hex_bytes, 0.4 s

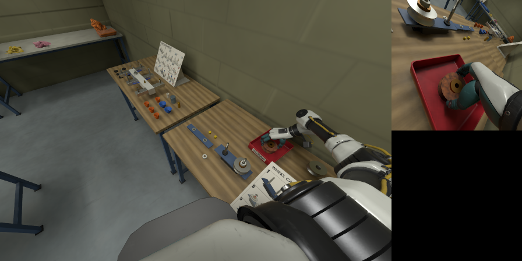R 431 655 434, 0 100 0, -93 0 36, 66, tips 15 4 125, 24 87 125, 6 84 126, -11 43 56, -22 42 51. Base. Head -22 50. Camera 692, 0 77 64, 100 0 0

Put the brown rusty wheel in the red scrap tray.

7FA7F4832800800800770800800800800800800800800800800800800800800800800800800800800
